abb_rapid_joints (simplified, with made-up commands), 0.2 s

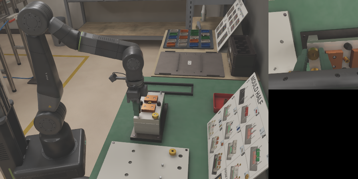R joints 6 13 95 0 72 -167, 430 -105 109, 0 0 -100, 32 95 0, 25. Torso joints 354. Camera 349 -964 742, 7 85 -53, 99 -13 -7
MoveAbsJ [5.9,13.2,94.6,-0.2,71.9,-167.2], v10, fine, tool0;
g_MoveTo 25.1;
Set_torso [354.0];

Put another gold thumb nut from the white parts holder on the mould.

MoveAbsJ [6.0,13.8,95.6,-0.2,70.3,-166.3], v50, fine, tool0;
g_MoveTo 0.3;
